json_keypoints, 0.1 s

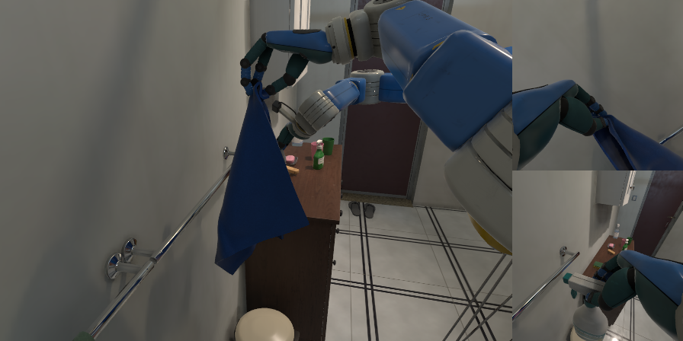R 618 -78 399, 56 8 -82, 14 -99 1, 18, tips 14 29 124, 21 61 126, 3 62 125. L 541 231 627, 58 8 -81, -80 -11 -58, 2, tips 15 -37 124, 22 -52 126, 4 -55 124. Base. Camera 334 737 715, 35 -85 -39, -93 -38 -2
{"right": {"points": [550.7, -87.4, 498.0, 615.7, -59.6, 399.2, 621.2, -97.1, 399.6], "thumb": [14.5, 28.8, 123.9], "index": [21.4, 61.3, 125.6], "middle": [3.0, 62.3, 125.2]}, "left": {"points": [472.1, 221.4, 724.1, 532.6, 229.4, 620.2, 550.3, 231.8, 633.0], "thumb": [14.9, -36.8, 123.8], "index": [21.7, -52.5, 126.3], "middle": [4.2, -55.0, 123.7]}, "base": [0.0, 0.0, 0.000]}

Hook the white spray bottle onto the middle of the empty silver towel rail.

{"right": {"points": [549.6, -89.9, 500.1, 615.8, -69.2, 401.5, 619.1, -92.0, 401.6], "thumb": [19.9, 57.7, 112.1], "index": [20.2, 42.9, 118.5], "middle": [3.6, 53.4, 121.3]}, "left": {"points": [471.4, 218.4, 724.8, 532.8, 226.9, 621.6, 548.9, 229.0, 633.3], "thumb": [18.6, -65.1, 111.0], "index": [18.4, -27.6, 113.7], "middle": [4.6, -50.4, 120.7]}, "base": [-2.7, 41.6, 0.000]}
